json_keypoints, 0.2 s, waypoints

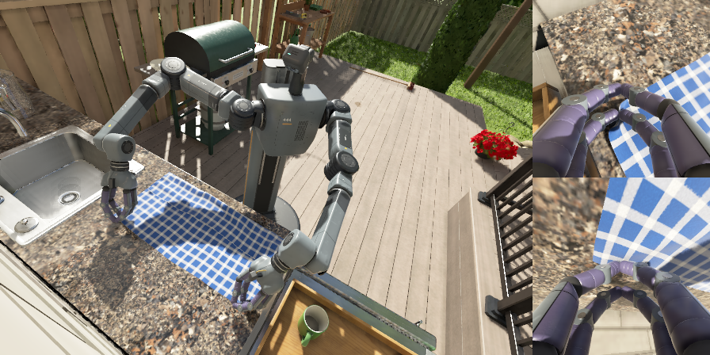R 348 -736 33, 51 -15 -85, 33 94 3, 0, tips 22 -8 176, 22 5 177, -22 7 177, -22 -6 177. L 739 -347 32, 16 -60 -79, -97 -26 0, 0, tips 22 6 177, 22 -7 178, -22 -12 177, -22 6 176. Camera 1010 -460 864, -66 28 -69, 26 96 14
{"right": {"points": [286.4, -718.2, 134.7, 344.3, -745.3, 32.7, 350.8, -726.4, 33.3], "thumb": [22.0, -8.3, 176.4], "index": [22.1, 5.2, 176.6], "middle": [-22.1, 7.1, 177.4], "ring": [-22.1, -6.3, 177.5]}, "left": {"points": [720.2, -275.7, 125.9, 729.6, -350.0, 31.6, 748.9, -344.8, 31.5], "thumb": [22.0, 5.6, 176.9], "index": [22.1, -7.3, 177.7], "middle": [-22.1, -12.4, 176.5], "ring": [-22.1, 6.0, 176.4]}}

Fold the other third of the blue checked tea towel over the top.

{"right": {"points": [287.9, -719.6, 141.8, 338.9, -761.2, 38.7, 356.3, -717.3, 40.4], "thumb": [22.1, -24.3, 175.4], "index": [22.1, 28.2, 175.6], "middle": [-22.1, 30.1, 175.4], "ring": [-22.1, -28.3, 175.5]}, "left": {"points": [720.5, -276.3, 122.0, 729.5, -350.7, 27.7, 748.9, -345.5, 27.6], "thumb": [22.0, -12.6, 167.4], "index": [22.1, 19.3, 163.1], "middle": [-22.1, 12.9, 164.8], "ring": [-22.1, -17.7, 163.7]}}
